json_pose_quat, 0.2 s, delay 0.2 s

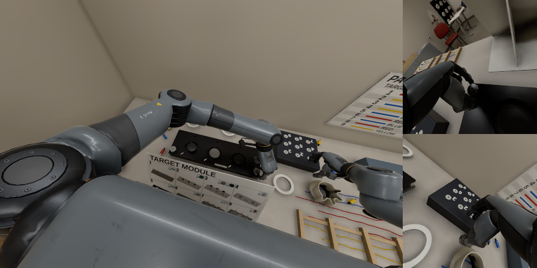R 451 -399 106, 0 1 -100, 100 2 0, 52, tips 17 12 124, 27 81 124, 6 81 125, -13 40 67. L 383 -176 58, 0 0 -100, 76 65 0, 22, tips 16 -20 123, 26 -73 125, 6 -43 75, -13 -40 66. Base. Head 17 57. Camera 117 20 684, 52 16 -84, 29 -96 0
{"right": {"position": [0.451, -0.399, 0.106], "rotation": [0.003, -0.698, -0.716, -0.003], "gripper": 0.052, "thumb": [0.017, 0.012, 0.124], "index": [0.027, 0.081, 0.124], "middle": [0.006, 0.081, 0.125], "ring": [-0.013, 0.040, 0.067]}, "left": {"position": [0.383, -0.176, 0.058], "rotation": [0.000, 0.420, 0.907, 0.002], "gripper": 0.022, "thumb": [0.016, -0.020, 0.123], "index": [0.026, -0.073, 0.125], "middle": [0.006, -0.043, 0.075], "ring": [-0.013, -0.040, 0.066]}, "base": [0.000, 0.000, 0.000], "head": [0.299, 1.000]}

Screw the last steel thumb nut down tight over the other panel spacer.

{"right": {"thumb": [0.017, 0.013, 0.124], "ring": [-0.013, 0.040, 0.068]}, "left": {"position": [0.386, -0.174, 0.057], "rotation": [0.001, 0.183, 0.983, 0.001], "thumb": [0.016, -0.019, 0.123], "middle": [0.006, -0.044, 0.074]}}
